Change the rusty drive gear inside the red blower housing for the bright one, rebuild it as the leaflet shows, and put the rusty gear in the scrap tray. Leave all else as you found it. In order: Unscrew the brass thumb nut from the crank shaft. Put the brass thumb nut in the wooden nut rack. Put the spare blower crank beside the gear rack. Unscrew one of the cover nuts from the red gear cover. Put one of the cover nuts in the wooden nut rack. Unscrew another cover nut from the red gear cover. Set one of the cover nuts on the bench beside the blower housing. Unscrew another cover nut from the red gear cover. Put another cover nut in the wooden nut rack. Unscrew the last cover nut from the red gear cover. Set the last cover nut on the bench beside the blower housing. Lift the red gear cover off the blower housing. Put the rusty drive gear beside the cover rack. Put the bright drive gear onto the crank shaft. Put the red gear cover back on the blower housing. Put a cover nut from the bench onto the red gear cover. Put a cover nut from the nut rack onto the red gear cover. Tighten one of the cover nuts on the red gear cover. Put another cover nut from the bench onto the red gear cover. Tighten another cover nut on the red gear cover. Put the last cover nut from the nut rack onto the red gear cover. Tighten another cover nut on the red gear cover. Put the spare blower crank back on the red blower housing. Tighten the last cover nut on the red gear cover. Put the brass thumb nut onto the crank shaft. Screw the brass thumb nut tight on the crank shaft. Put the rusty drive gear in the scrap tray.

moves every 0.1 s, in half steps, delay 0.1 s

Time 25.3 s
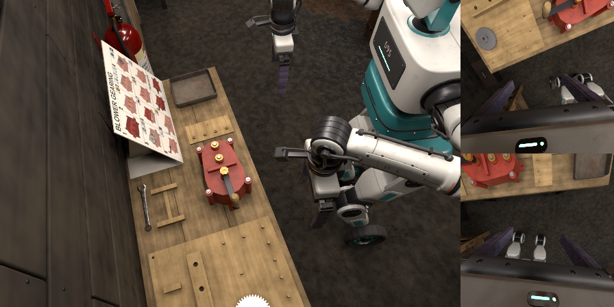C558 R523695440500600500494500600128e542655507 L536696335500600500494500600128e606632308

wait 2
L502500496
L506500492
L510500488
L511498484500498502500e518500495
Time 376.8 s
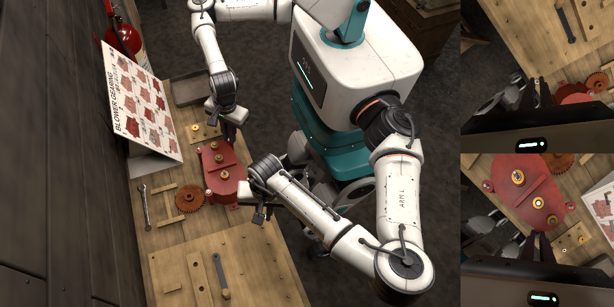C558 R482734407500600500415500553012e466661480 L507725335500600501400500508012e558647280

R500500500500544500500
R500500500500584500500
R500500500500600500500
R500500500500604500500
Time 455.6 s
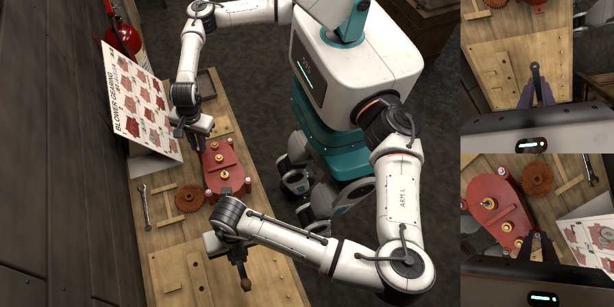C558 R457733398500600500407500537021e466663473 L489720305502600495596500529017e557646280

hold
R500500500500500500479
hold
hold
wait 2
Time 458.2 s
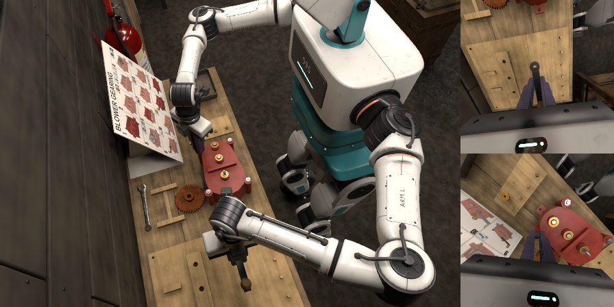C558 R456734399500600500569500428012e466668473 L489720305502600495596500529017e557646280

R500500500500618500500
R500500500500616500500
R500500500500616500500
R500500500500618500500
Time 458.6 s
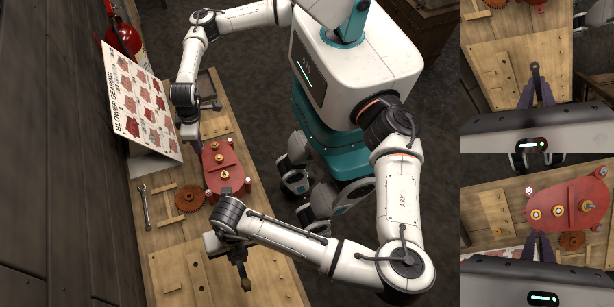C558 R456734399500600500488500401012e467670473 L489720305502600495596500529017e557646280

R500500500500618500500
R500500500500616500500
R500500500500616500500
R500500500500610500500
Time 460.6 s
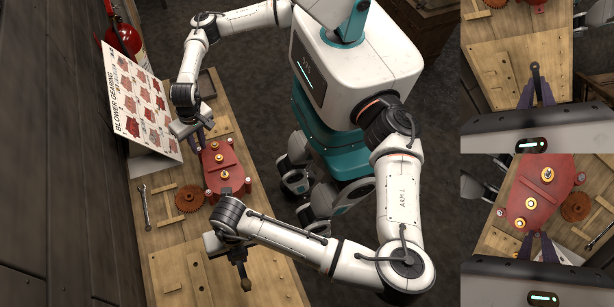C558 R456734399500600500432500427021e467673473 L489720305502600495596500529017e557646280

R500500498500386500500
R500500500500386500500
R500500500500384500500
R500500500500384500500
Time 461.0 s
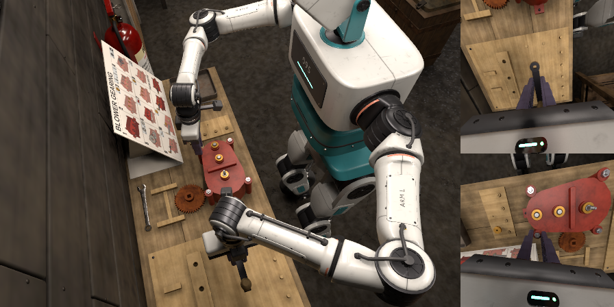C558 R456734399500600500513500401021e467670473 L489720305502600495596500529017e557646280

R500500500500386500500
R500500500500386500500
R500500500500384500500
R500500500500384498500
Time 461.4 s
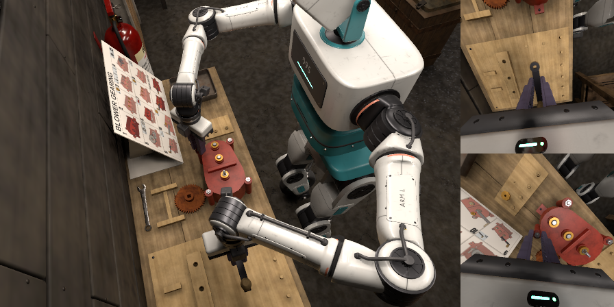C558 R456734399499600500584501446021e466668473 L489720305502600495596500529017e557646280

R500500500500386498500
R500500500500386500500
R500498500498384500500
R500498500500384500500
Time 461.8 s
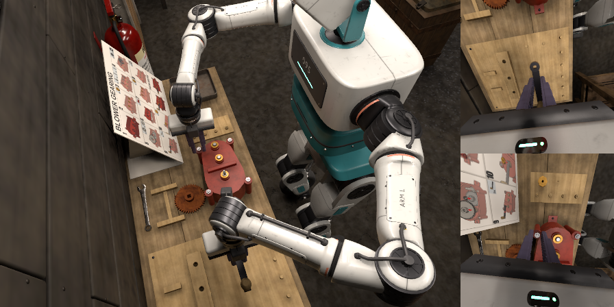C558 R456734399500600500595500530021e466666473 L489720305502600495596500529017e557646280

R500500500500386500500
R502500500500386500500
R500500502500386500500
R500500500500384500500
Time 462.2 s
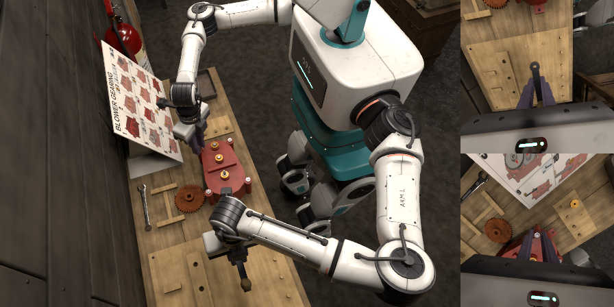C558 R457734399500600500539500592021e466665473 L489720305502600495596500529017e557646280

R500500500500384500500
R500500500500384500500
R500500500500394500500
R500500500502434500500
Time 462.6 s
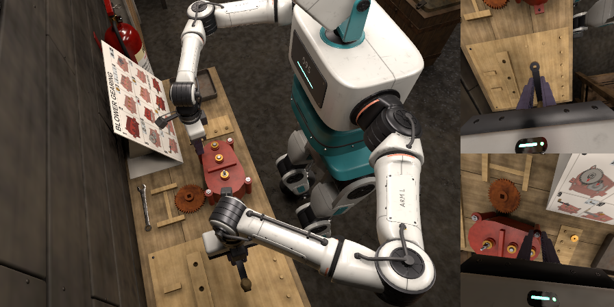C558 R456734399500600500455500589021e466664474 L489720305502600495596500529017e557646280

R500500500502476500500
hold
hold
R500500500500502500479
hold
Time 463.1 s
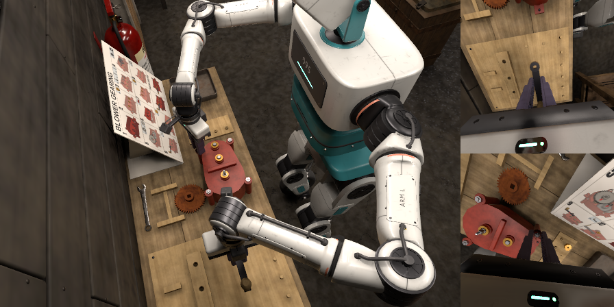C558 R456734399500600500438500578021e466663473 L489720305502600495596500529017e557646280

hold
hold
R502500500500508500500
R502500500500548500500
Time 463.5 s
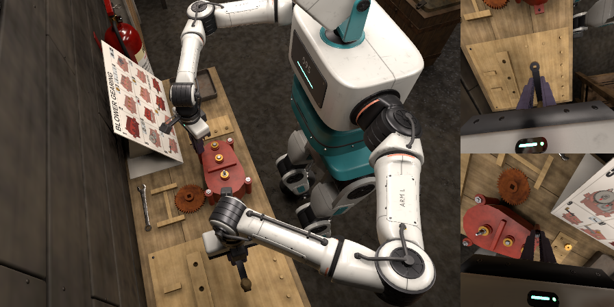C558 R456734399500600500439500579012e466663473 L489720305502600495596500529017e557646280

R502500500500592500500
R502500500500612500500
R502500500500616500500
R502500500500618500500
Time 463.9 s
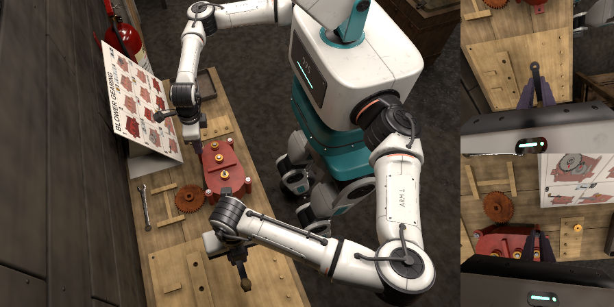C558 R456734399500600500503500600012e466664473 L489720305502600495596500529017e557646280

R502500500500618500500
R502500500500616500500
R502500500498616500500
R502500500498618500500e500500502
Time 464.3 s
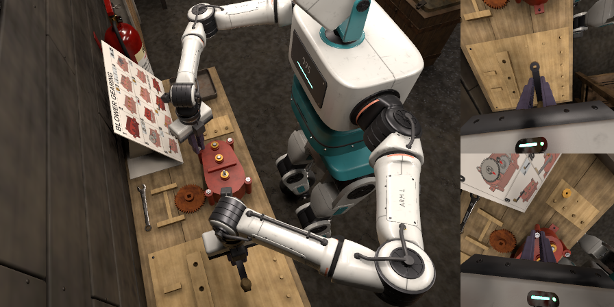C558 R456734399500600500579500561012e466666473 L489720305502600495596500529017e557646280

R502500500500618500500
R502500500500616500500
R502500500500616500500
R502500500500616500500
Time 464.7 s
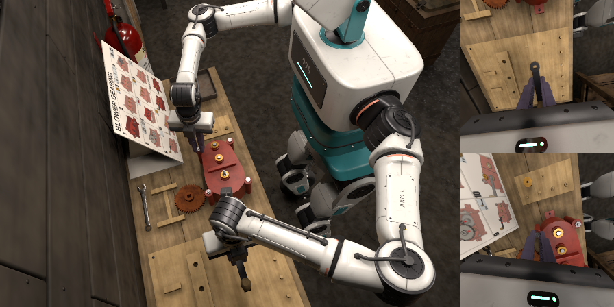C558 R456734399500600500597500477012e466666473 L489720305502600495596500529017e558647280

R502500500500616500500
R502500500500618500500
R500500500500612500500
R500500500500570500500
